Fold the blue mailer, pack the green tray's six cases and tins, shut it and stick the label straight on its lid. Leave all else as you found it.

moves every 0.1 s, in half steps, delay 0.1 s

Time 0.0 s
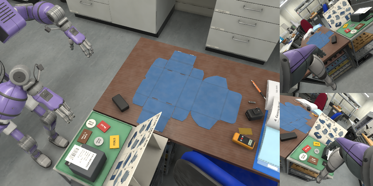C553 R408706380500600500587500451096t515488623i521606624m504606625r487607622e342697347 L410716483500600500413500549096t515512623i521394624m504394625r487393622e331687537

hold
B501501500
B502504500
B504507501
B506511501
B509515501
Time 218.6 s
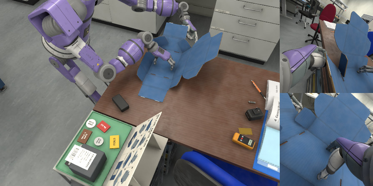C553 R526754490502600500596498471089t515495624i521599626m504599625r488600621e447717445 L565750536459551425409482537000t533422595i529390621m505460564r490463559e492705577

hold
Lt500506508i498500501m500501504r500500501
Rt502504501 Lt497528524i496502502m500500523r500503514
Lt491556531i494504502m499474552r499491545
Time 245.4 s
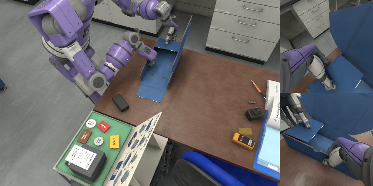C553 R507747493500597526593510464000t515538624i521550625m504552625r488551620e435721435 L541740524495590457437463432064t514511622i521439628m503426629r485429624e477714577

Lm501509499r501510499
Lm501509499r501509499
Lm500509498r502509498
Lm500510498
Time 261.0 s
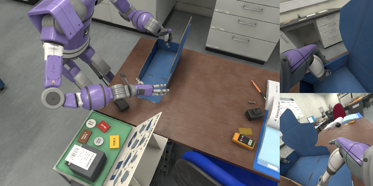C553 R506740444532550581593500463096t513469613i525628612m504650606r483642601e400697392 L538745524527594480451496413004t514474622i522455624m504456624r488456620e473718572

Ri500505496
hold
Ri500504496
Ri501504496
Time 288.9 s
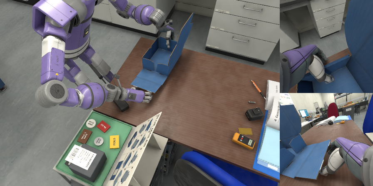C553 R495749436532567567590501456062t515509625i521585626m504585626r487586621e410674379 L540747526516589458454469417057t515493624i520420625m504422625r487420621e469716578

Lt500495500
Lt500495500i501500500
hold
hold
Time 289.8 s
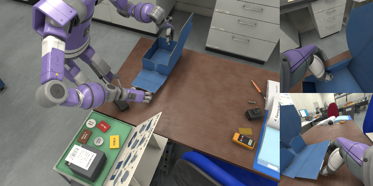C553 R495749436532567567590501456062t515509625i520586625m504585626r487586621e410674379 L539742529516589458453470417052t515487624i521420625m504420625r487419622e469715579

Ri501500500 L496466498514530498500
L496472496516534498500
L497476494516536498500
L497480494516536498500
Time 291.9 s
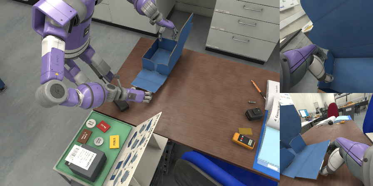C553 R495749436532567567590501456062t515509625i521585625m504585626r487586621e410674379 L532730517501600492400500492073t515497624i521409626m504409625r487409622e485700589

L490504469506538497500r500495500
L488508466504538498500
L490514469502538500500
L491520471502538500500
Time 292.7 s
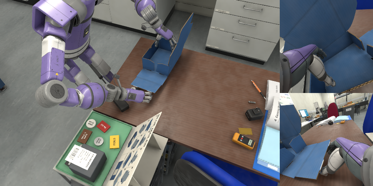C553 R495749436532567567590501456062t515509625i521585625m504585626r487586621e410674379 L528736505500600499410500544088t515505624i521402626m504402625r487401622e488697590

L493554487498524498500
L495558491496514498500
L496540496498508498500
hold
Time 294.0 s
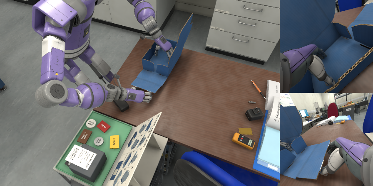C553 R495749436532567567590501456062t515509625i521585625m504585626r487586621e410674379 L527753502502600498419503558089t515505624i521402626m504402625r487401622e483701590

L500518502
Ri501500500
Lt500498501
Lt500497501
R502496500 Lm499499501
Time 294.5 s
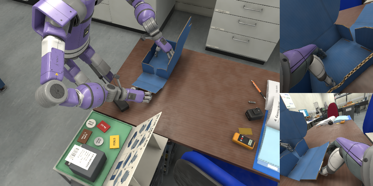C553 R495749436532567567590501456062t515509625i521585625m504585626r487586621e410674379 L527754502501600498419502558090t515506624i521402626m504402625r487401622e483701589

R500480502
R500464504 Lt500497500
R503456506500498498500i501500500
R507454511498496496500 Lt500496501
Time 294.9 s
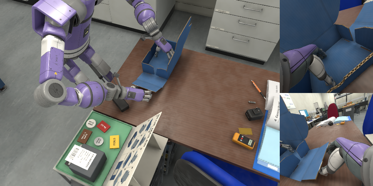C553 R495745436532567567590501456062t515509625i521585625m504585626r487586621e409671378 L527754502501600498419502558090t515506624i521402626m504402625r487401622e483701589

R508456517495492491500 Lt500496501
R510458521493486487500
R510468521492482485500
R510474521492482481500 Lt500495501
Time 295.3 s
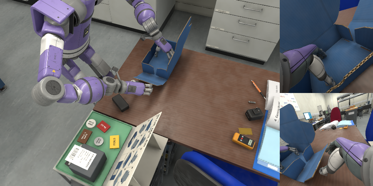C553 R496736440532567567592494461062t515509625i521586625m504585626r487586621e409667377 L527754502501600498419502558090t515506624i521402626m504401625r487401622e483701589

R508484519492482481500
R508490515492480481500
R509492511490480481500
R509494509490480481500
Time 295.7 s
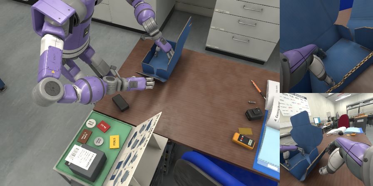C553 R498732443532567567595480474062t515509625i521586625m504585626r487586621e408670378 L527754502501600498419502558090t515506624i521402626m504401625r487401622e483701589

R507494511492482481500 Lt500495501
R507496511492482481500
R507496509492484483500e497518506 Lt500494501
R507498509492484483500
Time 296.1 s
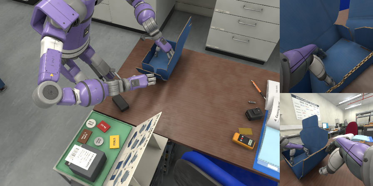C553 R499731445533567567593464491062t515509625i521585625m504585626r487586621e404678380 L527754502501600498419502558090t515506624i521402626m504401625r487401622e483701589

R509494513492482483500
R507498513490480483500
R507498513490480483500
R509498513490480483500i500500499 Lt500494501
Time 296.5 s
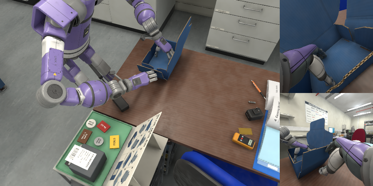C553 R500730448532567566588453505062t515509625i521585625m504585626r487586621e412673379 L527754502501600498419502558089t515506624i521402626m504401625r487401622e483701589

R510498515490480483500
R512498514490480481500i500501500
R511498513490480481500 Lt500493501
R511496511490482483500 Lm500500501
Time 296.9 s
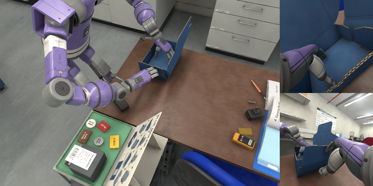C553 R502730450532568566580443519062t515509625i521584625m504585626r487586621e417672379 L527754502501600498419502558089t515506624i521402626m504401625r487401622e483701589

R513496512490482483500
R515496512490480483500i500501500
R515498512490480483500
R517496512490480483500 Lm499501501
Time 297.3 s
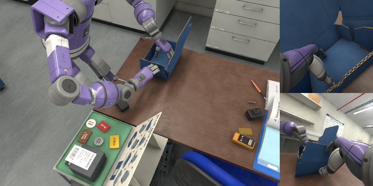C553 R504729452532568566569436533062t515508625i521585625m504585626r487586621e424670380 L527754502502600498419502558089t515505624i521402626m504401625r487401622e483701589

R514498514490482483500
R514496514490480483500
R514498514490480483500 Lt501492501
R517498512490480483500 Lm500501500
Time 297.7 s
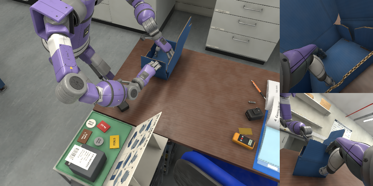C553 R507728455532569565552430549062t515508625i521585625m504585626r487586621e432668382 L527754502502600498419503558089t515506624i521402626m504401626r487401622e483701589

R515500512490482483500
R515498512490482483500
R511498509493486487500
R507500505497492494500i500502501 Lt500491502
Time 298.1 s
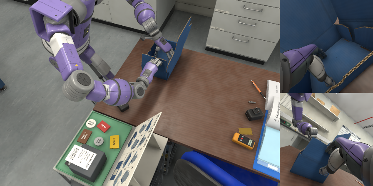C553 R510728458532569565536428560062t515508625i521585625m504585626r487586621e438668384 L527754502501600498419502558090t515506624i521402626m504401625r487401622e483701589

hold
hold
hold
Ri500500499
Lm499502501
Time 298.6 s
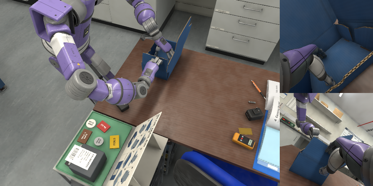C553 R510728458531569565534428561063t515508625i521586626m504585626r487586621e439668384 L527754502501600498419502558089t515505624i521402626m504401625r487401622e483701589

hold
R504502500
hold
hold
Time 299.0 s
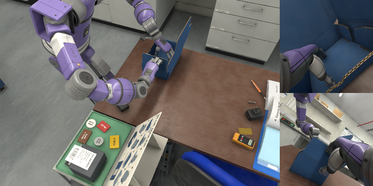C553 R510728458531569565534428561062t515508625i521586625m504585626r487586621e439668384 L527754502501600498419502558089t515505624i521402626m504401625r487401622e483701589

hold
R507498511498498498500i500500501
R514496522496496496500 Lt501491502
R517498530 Lm500503500
R518502532498498500500e527498513
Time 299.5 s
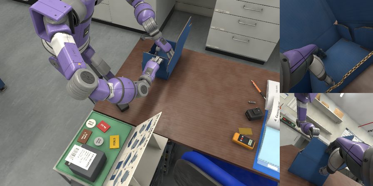C553 R512727461532570564531428562062t515508625i521585626m504585626r487586621e442668386 L527754502501600498419502558089t515505625i521402626m504401625r487401622e483701589

R517506530496500502500
R515506528496500502500i500501499 Lt500494501i500501500m500502500
R513512528494500503500i500502499 Lt500492501i500503500
R513516528492500503500 Lt500493501
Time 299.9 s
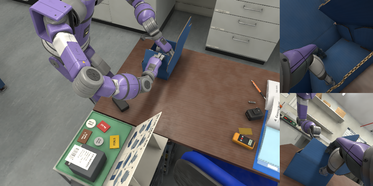C553 R515728466531571563531430564061t515508625i521583626m504585625r487586621e446668388 L527754502501600498419502558089t515505625i521402626m504401625r487401622e483701589

R513520526491500505500i500503500
R513520524489500505500i500501500m500501500 Lt500494501
R512524520487500507500 Lt500496501
R510526517487500507500i500499500 Li500499500
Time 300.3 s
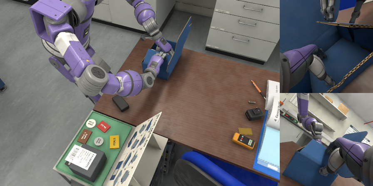C553 R517732471529576558533435569062t515508625i521586625m504584625r487586621e451668392 L527754502501600498419502558088t515506624i521405626m504401625r487401622e483701589

R509530513485500508500 Lt500497500i500498500m500501500
R507528509483500508500m500502500 Lm500501501
R505518505 Lt500498500
R504510502
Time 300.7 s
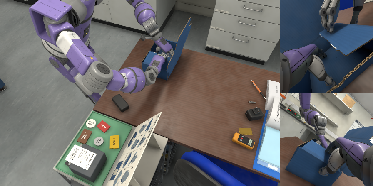C553 R518738473524583550537445575064t515507624i521586625m504586625r487586621e455667394 L527754502501600498419502558089t515506624i521403626m504401625r487401622e483702589

R502504502498500502500m500500501
Rm500499501 Li500499500
hold
Rt500501500i500497500m500497500r500497500
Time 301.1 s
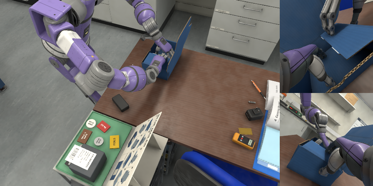C553 R518738473524584549537446575065t515507624i521586625m504587625r487586621e455666394 L527754502502600498419502558090t515507624i521402626m504402625r487401622e483702589

R502504502494500503500t499500500i500495500m500495500r500495500
R500508502489500507500i500495500r500495500
R500508502485500508500t500506500i500498500m500499499r500496500
R500508500485500508500t501508500i500498500m500499499
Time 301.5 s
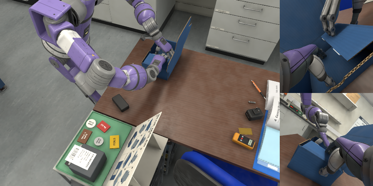C553 R518739474522586546538449577062t514507624i521582625m504585626r487582621e457665395 L527754502502600498419502558090t515507624i521402626m504402625r487401622e483702589

R502506500483500506500t501509500i500497500m500499500r500498500
R502508500483500506500i500495500m500496500r500497500
R500508500485500508500i500494500m500496500r500497500
R500508500485500508500t500505500i500493500m500495500r500497500
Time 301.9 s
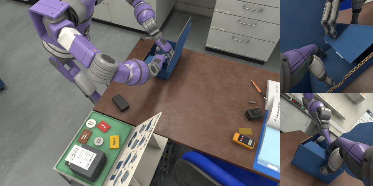C553 R518740473518592536540460582056t515512625i521582625m504584625r488579621e460659397 L527754502502600498419502558090t515507624i521402626m504402625r487401622e483702589

Rt500505500r500497500
Rt500505499i500494499m500496499r500497500
Rt500505499i500493499m500496499r500497500
Rt500505499i500495499
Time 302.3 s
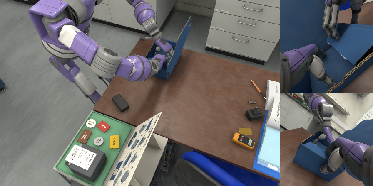C553 R518741473515594529542467585049t515515624i521578625m504580625r488575621e463655400 L527754502502600498419502558090t515507624i521402626m504402625r487401622e483702589

R502502500t500506500i500495500r500498500
R502502500498500502500i500495500m500498500r500498500
R500506500494500503500
R500508500487500507500t500507499i500494499m500497500r500498500
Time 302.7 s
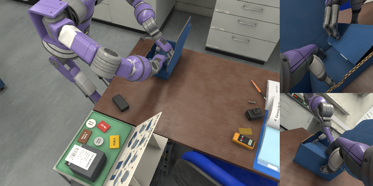C553 R518741473514595529542468585047t515516624i521577625m504578625r488574622e463655400 L527754502502600498419502558090t515506624i521402626m504402625r487401622e483702589

R500510498485500508500i500494499r500497500
R500510498485500506500t501506499i500493499r500499500
R500510498485500506500m500498500r500498500
R500510498487500507500
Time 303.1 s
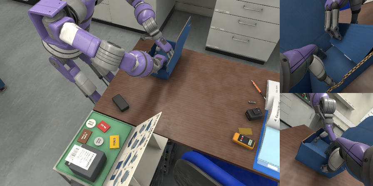C553 R517743472510598519543479588040t515520624i521574625m504575625r488572622e468648405 L527754502502600498419502558090t515506624i521402626m504402625r487401622e483702589

R502506498491500505500t500504500i500495500m500498500
Ri500495500r500498500
hold
R500502500t500503500i500494499m500498500r500499500
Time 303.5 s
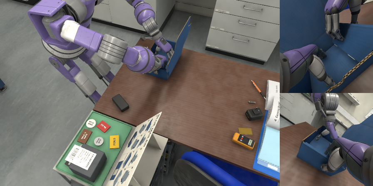C553 R517744472507599514544484589036t515522624i521572625m504574625r488571622e470646408 L527754502502600498419502558090t515506624i521402626m504402625r487401622e483702589

Rt500504500r500499500
Ri500494499m500498500
R500502496496500502500
R501504494494500503500t500506499i499493499m500498500r500499500
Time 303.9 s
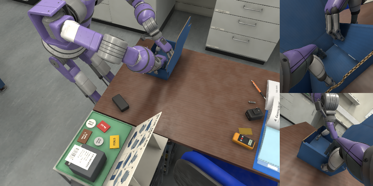C553 R517744472507599514544485589034t515523624i521571625m504572625r488570622e470645408 L527754502502600498419502558090t515507624i521402626m504402625r487401622e483702589

R500506496491500505500t500506499i499492499m500497500
R500506496491500505500r500499500
R500506496492500503500i500492499m500498500r500499500
R500506496492500503500t500505499i500492498m500497500r500498500
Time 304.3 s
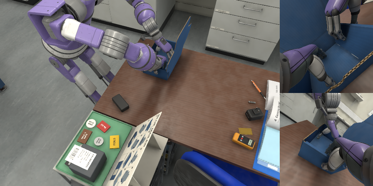C553 R517744471504600509544490589027t515527624i521568625m504570625r488569622e472643411 L527754502502600498419502558090t515506624i521402626m504402625r487401622e483702589

R498506496491500505500t500506499i500491498
R500504498491500505500t500507499i500491498m500497500
R500504498494500503500t500506499i500491498m500497499r500498499e506490515
R500504496494500503500t501507498i499490497m500497499e503498506
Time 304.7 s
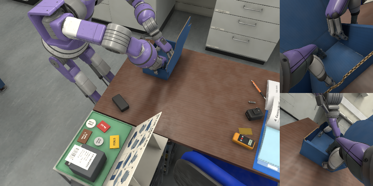C553 R516745470501600503544497590020t515531623i521565625m504567625r488567622e474640416 L527754502502600498419502558090t515506624i521402626m504402625r487401622e483702589

Rt501508498i499490497m500496499
Rt501509498i499488497
R500502498t501510497m500496499
Rt501511497i500487496m500495499r500499500
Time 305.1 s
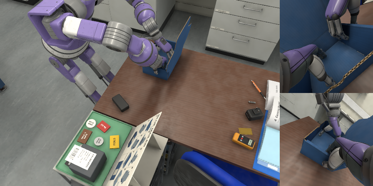C553 R516746470500600500544500590016t515533623i521563625m504564624r488565621e475639416 L527754502501600498419502558090t515506624i521402626m504402625r487401622e483702589

Rt501513496i500486495
Rt501514496i499485495
Rt501515495i499485495m500495498r500499500
Rt501516495i499484495m500494498
Rt502517494i499484494r500499500
Rt502518494i499483494r500499500
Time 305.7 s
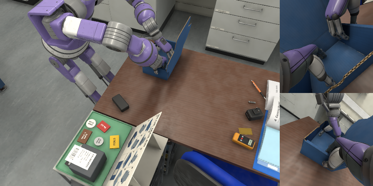C553 R516745470500600500544500590015t515534623i521563625m504563624r488564621e475639416 L527754502501600498419502558090t515506624i521402626m504402625r487401622e483702589

Rt502519493m501494497r500498500
Rt502520492i500482493m501493497
hold
Rt502522491i499481492m500493497r500497499
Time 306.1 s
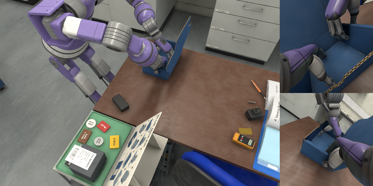C553 R516746470500600500544500590014t515534623i522562625m504563624r488563621e475639416 L527754502502600498419502558090t515506624i521402626m504402625r487401622e483702589

hold
hold
hold
Rt502522491i499481493m500492498
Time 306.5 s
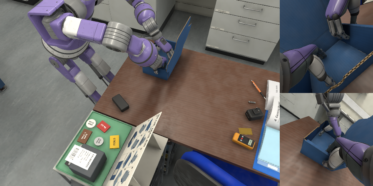C553 R516746469500600500544500590011t515535623i521561624m504562623r487562620e475639416 L527754502502600498419502558090t515506624i521402626m504402625r487401622e483702589

hold
hold
hold
hold
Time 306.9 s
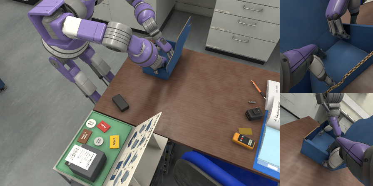C553 R516746469500600500544500590008t515536622i522558624m504559624r488560620e475639416 L527754502502600498419502558090t515506624i521402626m504402625r487401622e483702589

Rt502523491i498483493m501494498
hold
hold
hold
R502504502
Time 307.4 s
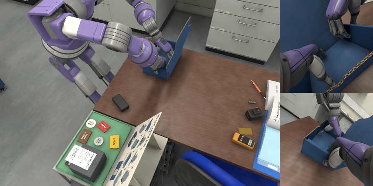C553 R516746469500600500544500590004t515538622i521556624m505557623r488560620e475639416 L527754502502600498419502558090t515506624i521402626m504402625r487401622e483702589

R502508500
R502510500
R502512500
R502514500
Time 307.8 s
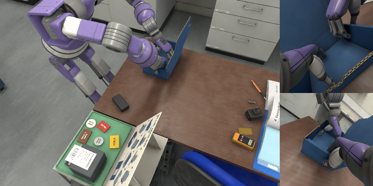C553 R516746469500600500544500590004t514538622i520556624m505557623r488560620e475640416 L527754502502600498419502558090t515506624i521402626m504402625r487401622e483702589

hold
R502512500
hold
Rm500495498
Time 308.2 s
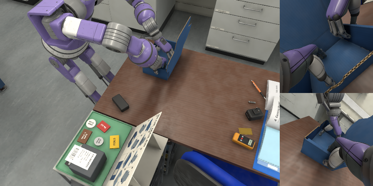C553 R516746469500600500544500590004t514538622i520556624m505557623r488560620e475640416 L527754502502600498419502558090t515506624i521402626m504401625r487401622e483702589

Rt502514495i500490496m500497498
R502508500t500503499i500498499m500499500
R502506500t500499500i500501500m500501500r500501500
R502504500t500499500i499502500m500502500r500502500
R502502502t500499500i500502500m500503500r500503500
R502498502t500498500i500502500m500503500r500503500
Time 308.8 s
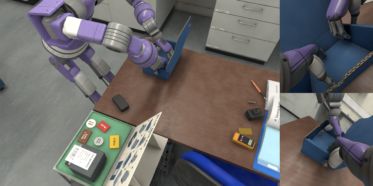C553 R516746469500600500544500590008t514535623i521558624m505558623r488561620e475640416 L527754502502600498419502558090t515506624i521402626m504402625r487401622e483702589

R502496502t500492500i500508501m500507501r500507501
Rt501484501i500514502m500513502r500512501
Rt501483501i500516501m500515501r500515501
Rm500512501r500510501
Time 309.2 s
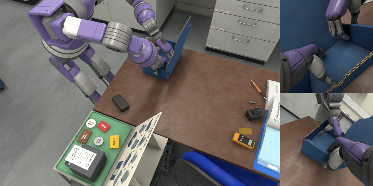C553 R516746469500600500544500590023t514528623i520566625m505566624r488569621e475639416 L527754502502600498419502558090t515506624i521402626m504402625r487401622e483702589

Rt500495501i500506500
hold
R500484498500502500500
R498452496504506498500
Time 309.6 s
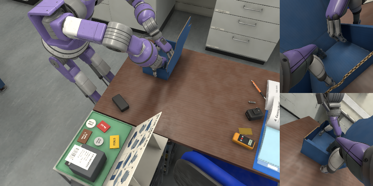C553 R516746469500600500544500590046t515516624i521577625m504577625r488579622e474638416 L527754502502600498419502558090t515507624i521402626m504402625r487401622e483702589

R497430494508510497500
R493430491512516497500
R493446487514522498500
R492464481518526498500
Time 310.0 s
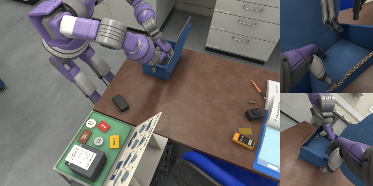C553 R515734468502600505550495586046t515516625i521577625m504578625r488579622e469631411 L527754502502600498419503558090t515507624i521402626m504402625r487401622e483702589

R491476477523528497500
R487484472525530497500
R486486468524530499500
R486490464524530499500
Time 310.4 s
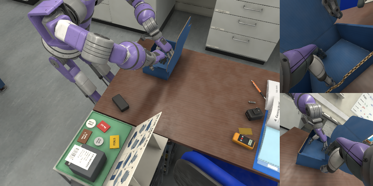C553 R513728464507598519566481573046t515516625i521577625m504578625r488579622e457637396 L527754502502600498419503558090t515507624i521402626m504402625r487401622e483702589

R488492464523530497500
R488494464523532497500
R490494469522530499500
R491496471524528501500
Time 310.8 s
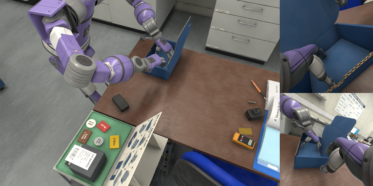C553 R510725458514594532580470552046t515516625i521577625m504578625r488579622e441650383 L527754502502600498419503558090t515507624i521402626m504402625r487401622e483702589

R495496471526526503500
R497498471527526507500
R500498470529526507500
R504498468529524507500
